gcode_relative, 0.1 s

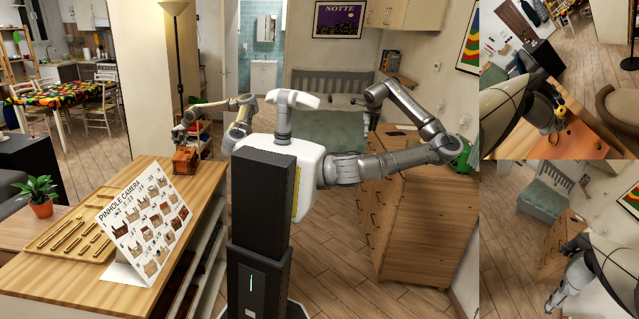R 547 -238 327, 0 0 -100, 100 0 0, 104, tips 9 -10 133, 25 112 135, 7 113 135, -11 113 131. L 375 774 122, 1 -1 -100, 7 -100 1, 28, tips 15 -29 134, 25 -73 136, 7 -72 135, -11 -43 71. Base. Camera -930 -368 808, 79 44 -42, 49 -87 0

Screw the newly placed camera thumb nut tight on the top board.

T2 G91 G1 X0.4 Y-0.6 Z-0.9 A0.1 B0.0 C9.0 S27.6
